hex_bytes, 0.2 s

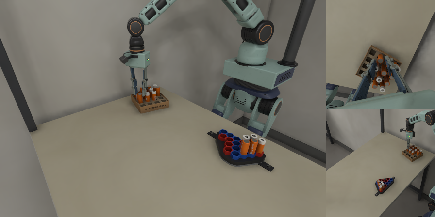R -111 370 817, 0 100 0, -94 0 34, 32. Base. Camera 462, 0 50 87, 100 0 0

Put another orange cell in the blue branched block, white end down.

7FD7FF829800800800C46800800800
